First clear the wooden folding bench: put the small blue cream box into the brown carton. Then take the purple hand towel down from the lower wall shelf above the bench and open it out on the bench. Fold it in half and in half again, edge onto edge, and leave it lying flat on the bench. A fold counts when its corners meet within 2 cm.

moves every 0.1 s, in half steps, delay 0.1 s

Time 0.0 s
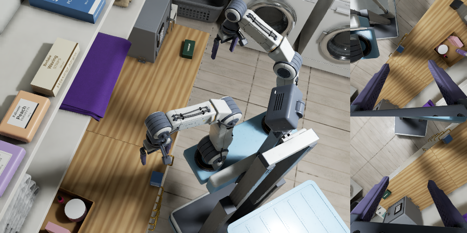C561 R575812496500600500412500452080e631785466 L508814378500600500412500452080e567782409

hold
R500502500 L500502500
R500510500e500510500 L500510500e500510500
R500522500e500522500 L500522500e500522500
R500534500e500538500 L500534500e500538500
R500548500e500548500 L500548500e500548500
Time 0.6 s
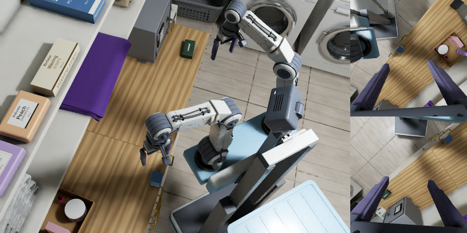C561 R575815496500600500412500452080e631787466 L508817378500600500412500452080e567784409

R500558500e504554499 L500558500e503554501
R500568500e507554496 L500568500e505556503
R500564500e505554496 L500566500e505556503
R502562499e504554499 L500562500e503556501
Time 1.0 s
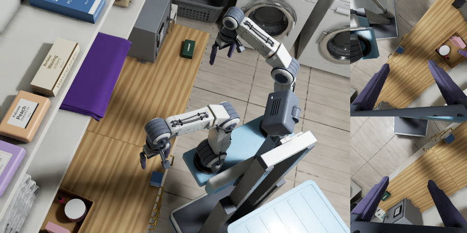C561 R575825496500600500412500452080e632796465 L508827378500600500412500452080e567793409

R500558500e502556499 L500556500e500556500
R500558500e502556499 L500556500e500556500
R500554500e500556500 L500554500e500556500
R500552500e498556501 L500554500e500556500
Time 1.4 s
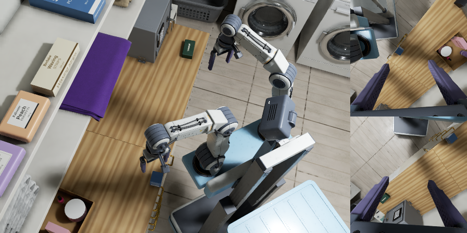C561 R575833496500600500412500452080e632802465 L508835378500600500412500452080e567799409

R500554500e500556500 L500556500e500556500
R500554500e498556501 L500554500e500556500
R500558500e500556500 L500556500e500556500
R500554500e500556500 L500554500e500556500
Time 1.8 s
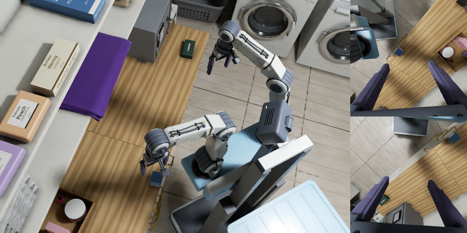C561 R575842496500600500412500452080e632811465 L508843378500600500412500452080e567808409

R500556500e500556500 L500556500e500556500
R500556500e500556500 L500556500e500556500
R500556500e500556500 L500556500e500556500
R500556500e500556500 L500556500e500556500
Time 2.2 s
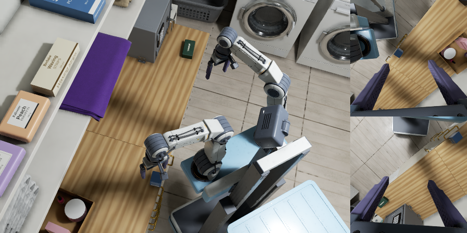C561 R575852496500600500412500452080e632822465 L508853378500600500412500452080e567819409

R502552499e500556500 L502554499e500556500
R502554499e500556500 L502556499e500556500
R500554500e500556500 L500554500e500556500
R500556500e500556500 L500554500e500556500
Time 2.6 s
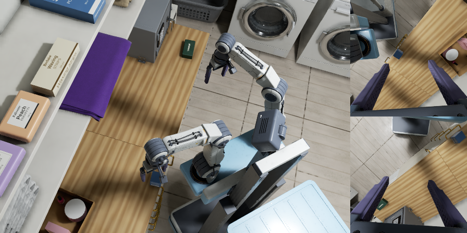C561 R575860496500600500412500452080e632831465 L508862378500600500412500452080e568828409

R500552500e498556501 L500550500e497556499
R500544500e493558504 L500544500e495556497
R500532500e493548504 L500534500e495546497
R500520500e495532504 Le495530497
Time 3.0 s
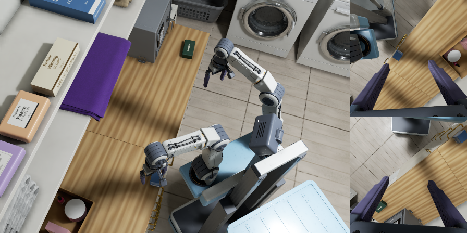C561 R575867496500600500412500452080e632837465 L508869378500600500412500452080e567834409

hold
hold
hold
hold
hold
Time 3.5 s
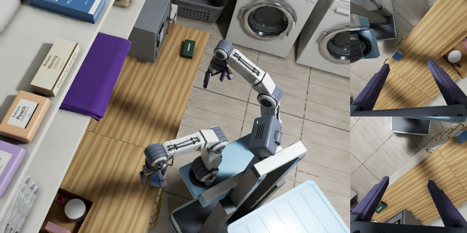C561 R575869496500600500412500452080e631841466 L508870378500600500412500452080e567838409

L501538510501474489500
L501574523503450478500
L500604534505428469500
L499614536504420467500
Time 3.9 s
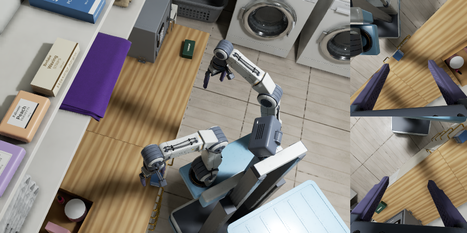C561 R575869496500600500412500452080e631841466 L508879381508600502424508435080e566838409

L500616538504418465500
L500616540504416465500
L501616542505416465500
L501616544505416465500
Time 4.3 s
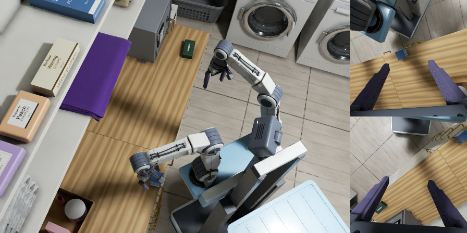C561 R575869496500600500412500452080e631841466 L508895386523597510457519412080e562839407

L503614543505416465500
L504616545505416465500
L506618546505416465500
L508624550504416465500
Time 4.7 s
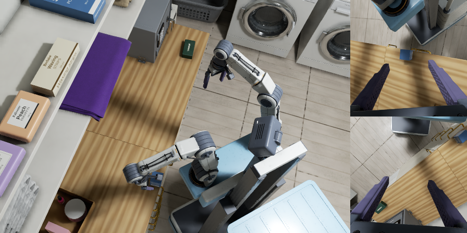C561 R575869496500600500412500452080e631841466 L508913393533591526505526404080e555840404

L511630553504416465500
L516634556504416465500
L518638557505416465500
L521638558506416467500
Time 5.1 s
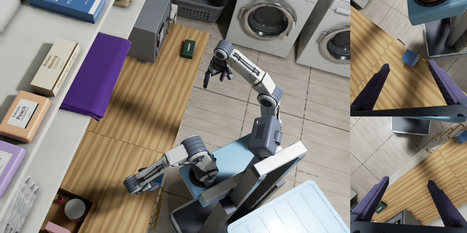C561 R575869496500600500412500452080e631841466 L510937403533582546556522420080e544843399

L523640560504416467500
L523640560504416465500
L525640557504416465500
L522634554504422467500
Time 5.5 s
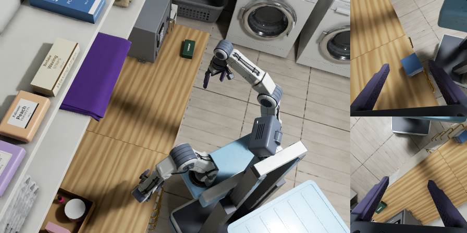C561 R575869496500600500412500452080e631841466 L513959412523575562589510455080e533849391

L519596538503442476500
L511556522
L504522507498486494500
L501506502
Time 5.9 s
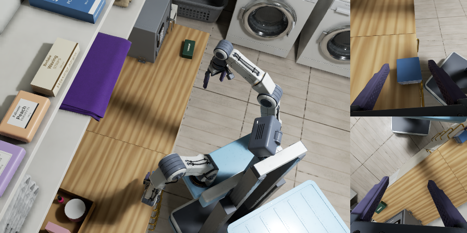C561 R575869496500600500412500452080e631841466 L516971417515572568598500478080e526855385

hold
hold
L502544512
L504586524
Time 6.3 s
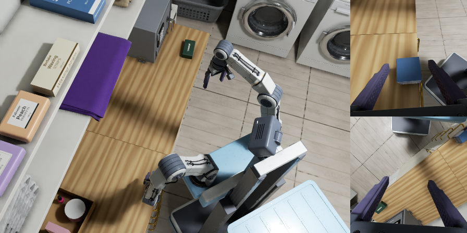C561 R575869496500600500412500452080e631841466 L515971417515573567598500479080e526855386

L506612532
L505608530
L505590522
L505570515
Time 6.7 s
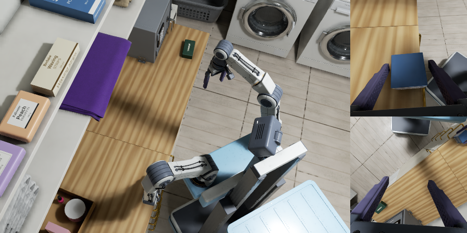C561 R575869496500600500412500452080e631841466 L516989422515572568598500479080e512870381

L502546508
hold
hold
hold
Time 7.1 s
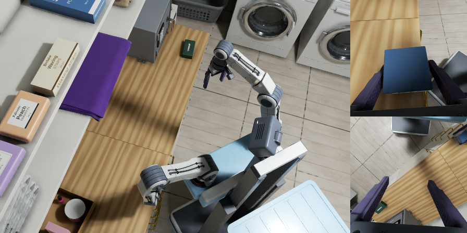C561 R575869496500600500412500452080e631841466 L517994423514572568598500479080e508875380

hold
L497476490
L496448480497498499494
L497440478
